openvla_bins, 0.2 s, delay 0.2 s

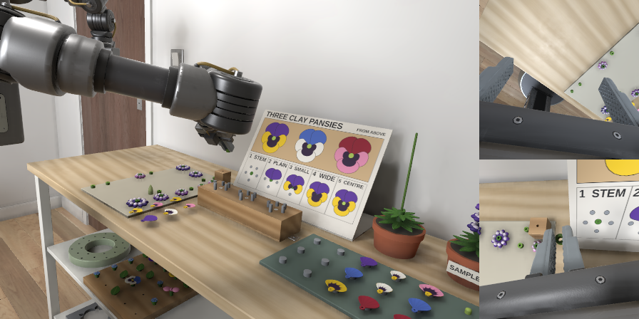R -36 -39 1062, 31 51 80, 88 18 -45, 10. L -485 -276 1228, -6 96 26, 96 12 -23, 110. Base. Camera 399, 6 -96 -26

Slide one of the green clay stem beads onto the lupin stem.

159 122 105 126 141 131 16 128 128 128 128 128 128 255 128 128 128
